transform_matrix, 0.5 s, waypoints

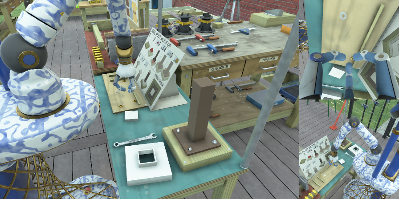R 377 217 820, -1 -2 -100, 97 -23 -1, 20, tips 0 -18 132, 16 9 133, -15 9 133. Base. Camera 224 -611 1349, 25 78 -57, 95 -31 -2
matrix: 0.227 0.974 -0.014 0.377 0.974 -0.227 -0.022 0.217 -0.024 -0.008 -1.000 0.820; gripper: 0.020; thumb: 0.000 -0.018 0.132; index: 0.016 0.009 0.133; middle: -0.015 0.009 0.133
base: 0.000 0.000 0.000

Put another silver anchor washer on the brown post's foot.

matrix: 0.349 0.937 -0.009 0.335 0.937 -0.349 -0.007 0.300 -0.010 -0.006 -1.000 0.804; thumb: 0.000 -0.017 0.132
